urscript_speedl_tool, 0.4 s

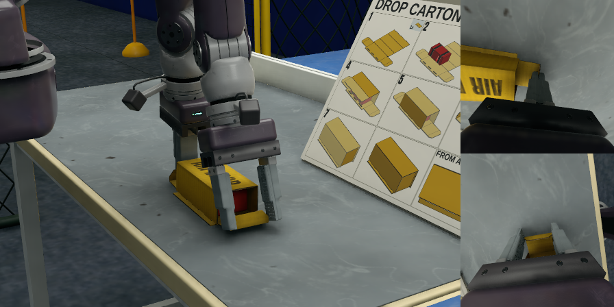R 14 392 937, 14 94 -30, -91 0 -42, 55. L -83 394 1145, -4 100 8, -42 -9 90, 1. Base. Camera 416, -1 31 95, 100 3 0

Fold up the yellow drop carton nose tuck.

speedl(in_tool([-0.002, -0.004, 0.004, 0.00, -0.01, 0.00]), a=5) # right
rq_move(68) # right
speedl(in_tool([0.000, -0.001, -0.001, 0.00, 0.00, 0.00]), a=5) # left
rq_move(218) # left
set_base([0.000, 0.000, 0.000])
